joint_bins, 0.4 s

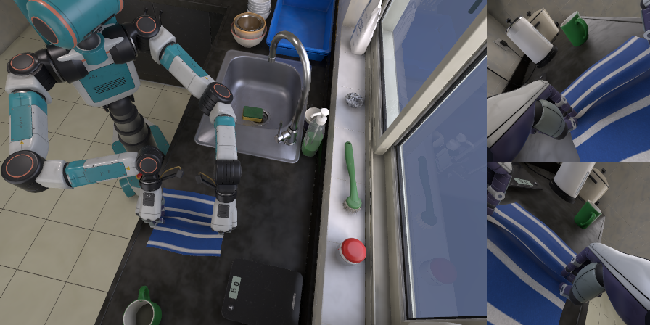R joints 91 22 -88 94 47 -100 107, 612 -60 815, 1 1 -100, 79 -62 0, 10, tips 15 34 122, 23 60 122, 6 58 123, -9 32 78, -18 33 70. L joints 79 20 -55 57 65 -64 -11, 745 89 816, 0 0 -100, -79 62 0, 0, tips 15 -38 123, 22 -50 120, 6 -49 124, -8 -29 64, -17 -31 57. Torso joints 267. Camera 1000 -19 1721, -40 29 -87, 54 84 3

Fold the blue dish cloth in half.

128 128 128 128 128 128 128 0 128 132 128 128 126 127 128 124 128 128 128 128 128 128 128 128 128 128 128 128 128 128 0 128 128 128 128 128 128 128 128 128 128 128 128 128 128 128 128
